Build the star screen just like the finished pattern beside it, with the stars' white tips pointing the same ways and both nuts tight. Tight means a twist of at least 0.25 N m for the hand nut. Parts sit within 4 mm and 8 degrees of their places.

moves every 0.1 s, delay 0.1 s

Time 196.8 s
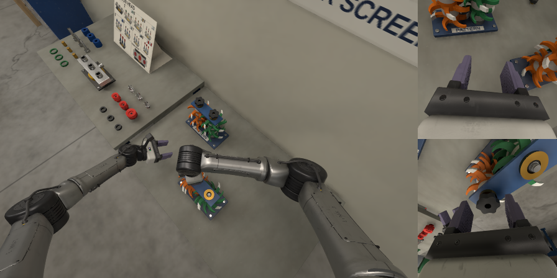C565 R489674291500600500521500402060e568633276 L454703327583546532537498407055e389633254 E500566

R549506513500506499500
R547515514499506500500
R545520513499505500500
R545523513500505500500
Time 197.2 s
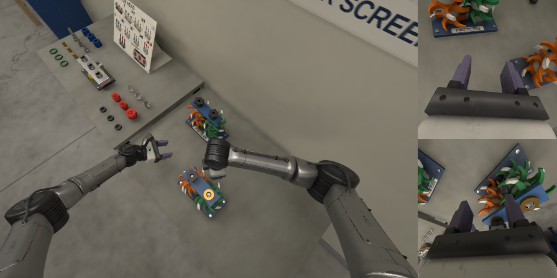C565 R510677297500600499513499401060e586630273 L454703327583546532537498407055e389633254 E500566

R544524512500506500500
R544525512500506500500
R544524512501506500500
R545524511500506500500
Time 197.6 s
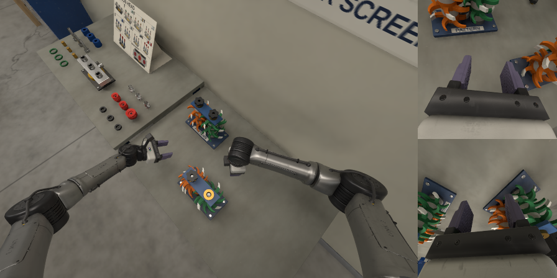C565 R530688302500600499504499400060e601630266 L454703327583546532537498407055e389633254 E500566

R545524511500506500500
R545524511500506500500
R544524511500505500500
R544524512500505499500
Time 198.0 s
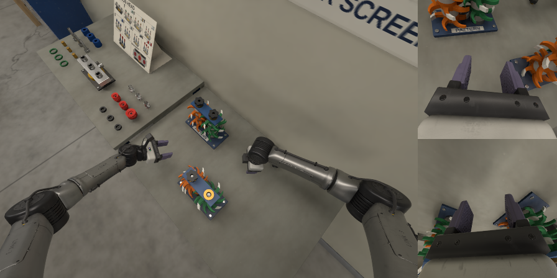C565 R550699307500600499495499400060e611629259 L454703327583546532537498407055e389633254 E500566

R544524512501506499500
R544523512501506500500
R544524512500506500500
R542523512500506500500
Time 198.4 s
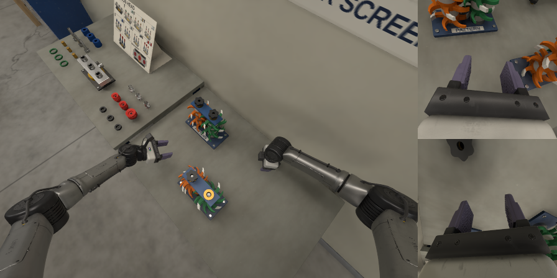C565 R569709312500600499487499401060e616628255 L454703327583546532537498407055e389633254 E500566

R540522511500505500500e501499499
R535518509501504500500
R525512507501503500500
R514508503
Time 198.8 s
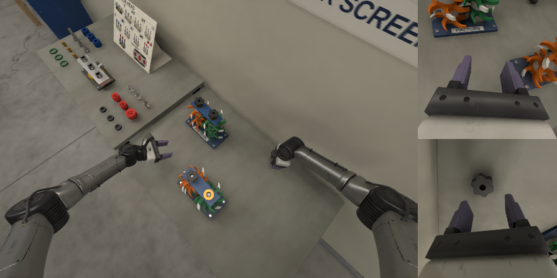C565 R586718317500600500479500402060e616628254 L454703327583546532537498407055e389633254 E500566

hold
hold
hold
hold
R500507500500501500500
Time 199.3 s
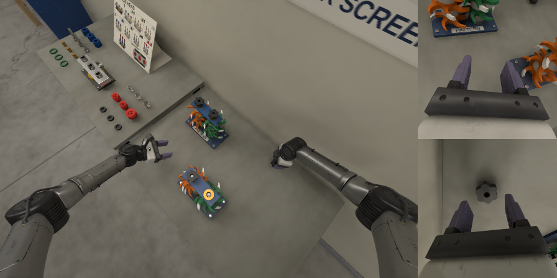C565 R588720317500600500479500402060e616629254 L454703327583546532537498407055e389633254 E500566

R501515500
R500520500
R500520500500501499500
R500517500
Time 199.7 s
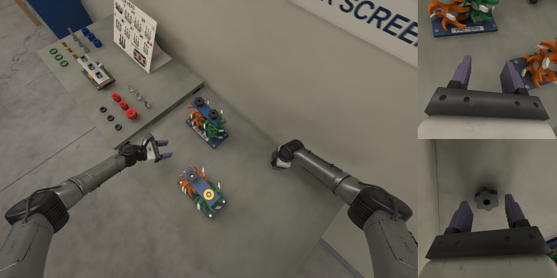C565 R588727317500600500478499402060e612631254 L454703327583546532537498407055e389633254 E500566

R500512500500500500500
R501506500
hold
hold
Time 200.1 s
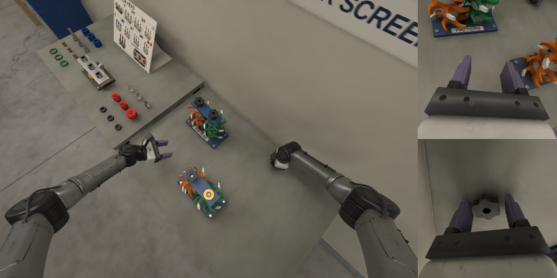C565 R588731317500600499478499403060e608634255 L454703327583546532537498407055e389633254 E500566

hold
R500500500500500500474
hold
hold
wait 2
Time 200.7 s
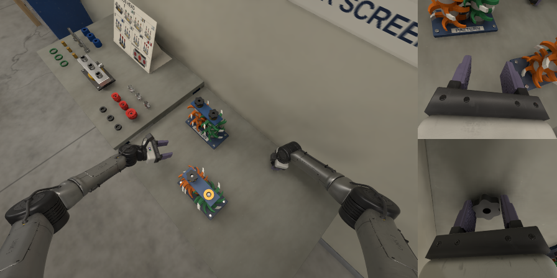C565 R588731317500600499478499403043e608634255 L454703327583546532537498407055e389633254 E500566

hold
R499493500
R497481499
R489471494500498500500
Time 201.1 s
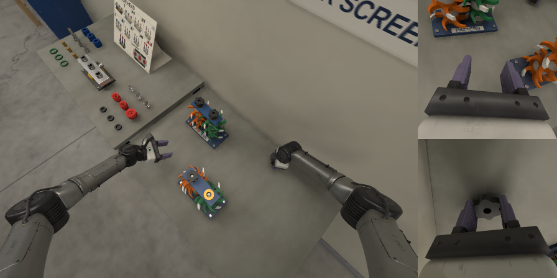C565 R588729317500600500477500403042e609634255 L454703327583546532537498407055e389633254 E500566

R476468487500495500500
R465469482500492500500
R460471480500491500500
R458472479499492500500e505493502
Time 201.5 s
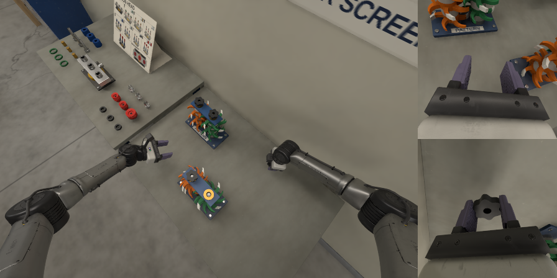C565 R576715311500600500486500401042e617629252 L454703327583546532537498407055e389633254 E500566

R458473479499492500500
R458473479499491501500
R457474478499491501500
R458474478500491500500
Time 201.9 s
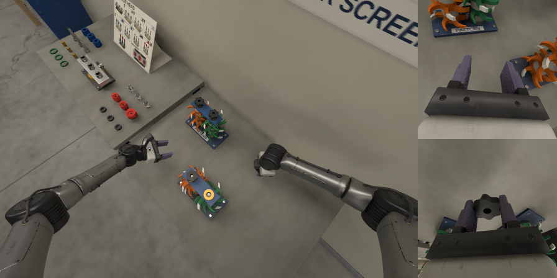C565 R558703302500600500499500400042e618627253 L454703327583546532537498407055e389633254 E500566

R458474479500492500500
R458474479499492500500
R458474479499491500500
R459473479500491500500
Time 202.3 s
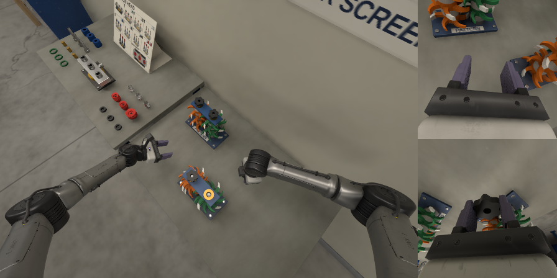C565 R539691292500600500512500401042e613629257 L454703327583546532537498407055e389633254 E500566

R460473479500492500500
R459475479500492500500
R457476478499491500500
R457481478499491500500
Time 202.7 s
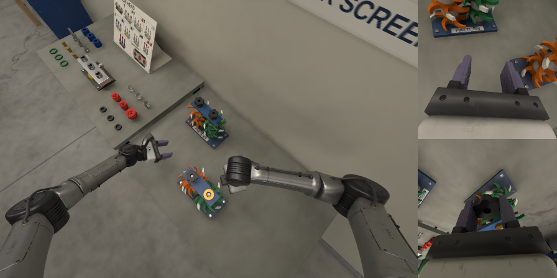C565 R521679283500600500525500403042e602631263 L454703327583546532537498407055e389633254 E500566

R458489478500492500500
R464496481500494500500
R473500486500496500500
R484501492500497501500
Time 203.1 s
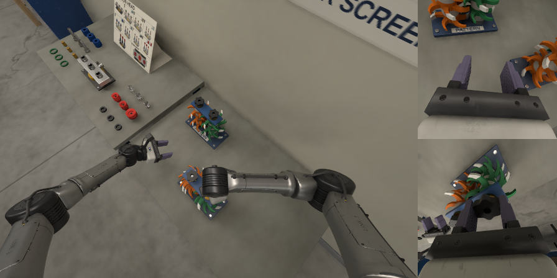C565 R504675274501600500535499406042e587635269 L454703327583546532537498407055e389633254 E500566

hold
hold
hold
hold
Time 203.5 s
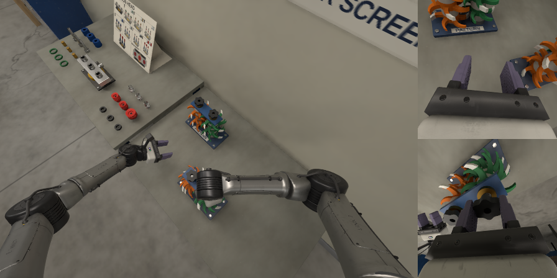C565 R501675273500600500537500407042e583637269 L454703327583546532537498407055e389633254 E500566

R500500500500480499500
R500500500500459499500
R499499501500453500500
R500499500500453500500
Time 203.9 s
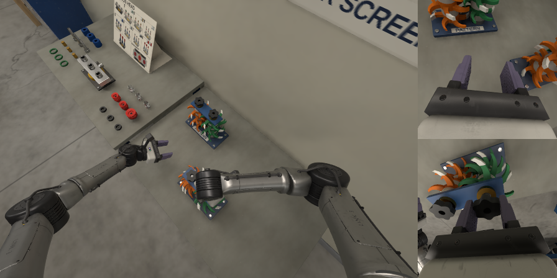C565 R501675272501600500570499429042e583633273 L454703327583546532537498407055e389633254 E500566

R500499500499452500500
R500499500499452500500
R500499501500452501500
R500500500500453501500
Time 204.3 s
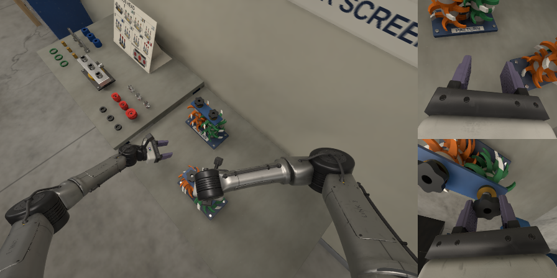C565 R500675272501600500600499494042e582624280 L454703327583546532537498407055e389633254 E500566

R500500500500453500500
R499500500500456500500
R499504501500473500500
R500509501500490500500
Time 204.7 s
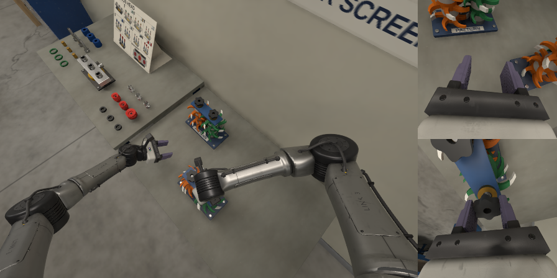C565 R500676271500600501582500557042e580615286 L454703327583546532537498407055e389633254 E500566

R500509500
R500507499500504500500
R500504500500523500500
R499502501500543500500
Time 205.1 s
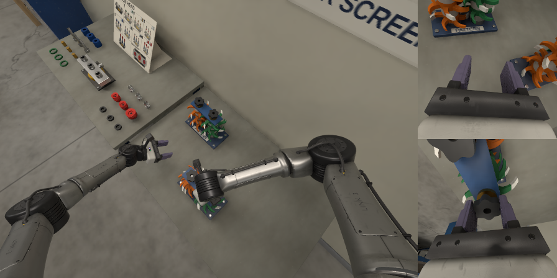C565 R500679271500600500584500554042e580616286 L454703327583546532537498407055e389633254 E500566

R499502501500552500500
R499502501500554500500
R500502501500554500500
R500502501500554500500
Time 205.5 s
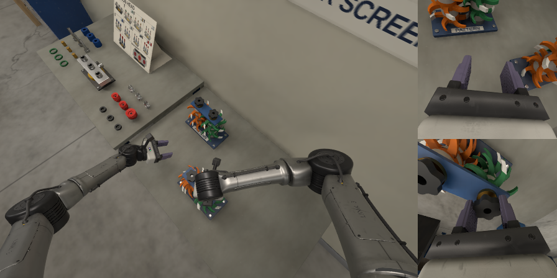C565 R500679272501600500598500481042e582624280 L454703327583546532537498407055e389633254 E500566

R500502501500554500500
R500502501500553500500
R500502501500554500500
R500502501500554500500
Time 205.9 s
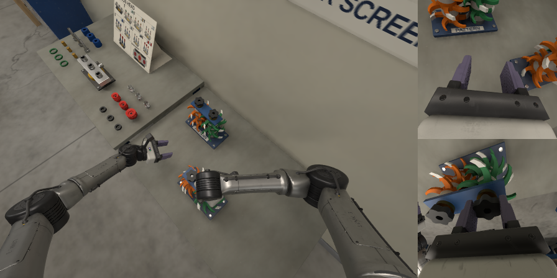C565 R500679273500600500554499416042e583634271 L454703327583546532537498407055e389633254 E500566

R500502500500554500500
R500502500500554500500
R500502500500554500500
R500502500500554500500
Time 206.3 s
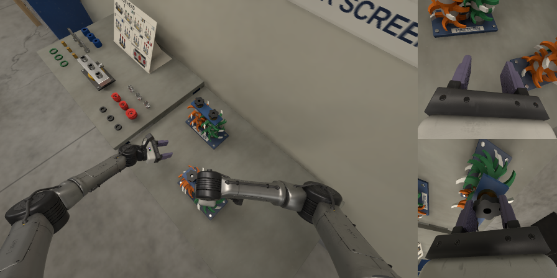C565 R501679273500600500477500403042e581644261 L454703327583546532537498407055e389633254 E500566

R500502500500554500500
R500502500500554500500e493514481
R500502500500554500500e496507490
R500502500500554500500e497506491
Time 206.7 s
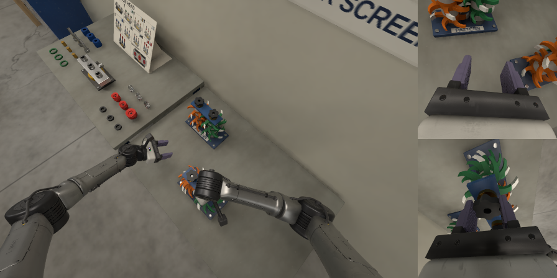C565 R502679273500600500413500450042e578651251 L454703327583546532537498407055e389633254 E500566

R500502500500554500500e496506490
R500502500500554500500
R499502500500554500500e486515473
R499502500500554500500
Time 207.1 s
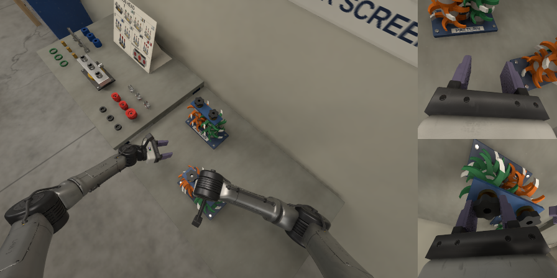C565 R502679272500600500404500528042e575655245 L454703327583546532537498407055e389633254 E500566

R499502500500554500500
R499502500500550500500
R500502500500532500500
Re497501495
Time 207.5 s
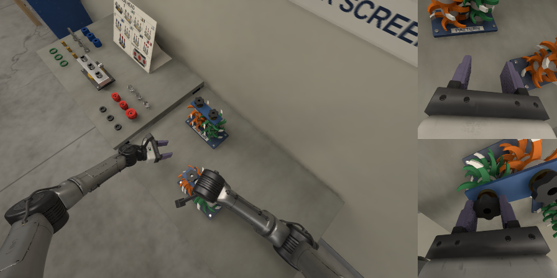C565 R502679272500600500448500585042e566661232 L454703327583546532537498407055e389633254 E500566

hold
hold
R500500500500500500500
hold
hold
